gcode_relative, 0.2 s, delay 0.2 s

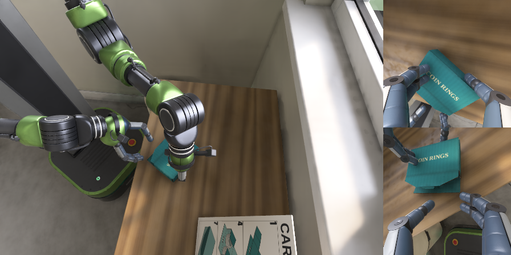R 462 47 778, 54 24 -81, 7 -97 -24, 47, tips 0 -33 146, 12 32 147, -12 32 147. L 594 90 787, -12 22 -97, 50 -83 -25, 66, tips 0 42 145, 12 -41 147, -12 -42 147. Base. Camera 734 -75 1380, -27 39 -88, 82 58 0

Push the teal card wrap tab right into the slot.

T1 G91 G1 X3.6 Y0.6 Z-0.9 A9.2 B7.9 C3.9 S45.1
T1 M100 (thumb) 0.0 -3.8 0.0
T1 M100 (index) 0.0 1.3 1.7
T1 M100 (middle) 0.0 2.0 0.7
T2 G91 G1 X0.0 Y0.0 Z0.0 A0.0 B0.0 C0.0 S62.0
T2 M100 (index) 0.0 1.0 0.1
